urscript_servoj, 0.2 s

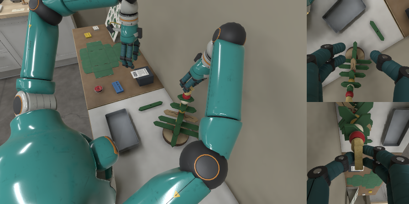R joints 115 29 -59 47 107 -103 -125, 526 19 1233, -1 31 -95, -100 6 3, 9, tips 0 -13 146, 12 14 147, -12 14 147. L joints 143 71 -103 91 -47 102 86, 390 220 1272, -3 -2 -100, 76 64 -4, 40, tips 0 29 146, 12 -28 147, -12 -28 147. Torso joints 487. Base. Camera 181 -255 1646, 35 52 -78, 85 -53 2
servoj([2.0057, 0.5000, -1.0295, 0.8211, 1.8701, -1.7896, -2.1879]) # right
rq_move(236) # right
set_thumb([0.000, -0.013, 0.146]) # right
set_index([0.012, 0.014, 0.147]) # right
set_middle([-0.012, 0.014, 0.147]) # right
servoj([2.4903, 1.2401, -1.8045, 1.5875, -0.8192, 1.7776, 1.5052]) # left
rq_move(175) # left
set_thumb([0.000, 0.029, 0.146]) # left
set_index([0.012, -0.028, 0.147]) # left
set_middle([-0.012, -0.028, 0.147]) # left
set_torso([0.487])
set_base([0.000, 0.000, 0.0000])

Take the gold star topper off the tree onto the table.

rq_move(255) # right
set_thumb([0.000, -0.011, 0.145]) # right
set_index([0.012, 0.013, 0.147]) # right
set_middle([-0.012, 0.013, 0.147]) # right
set_base([0.000, 0.000, -0.0003])
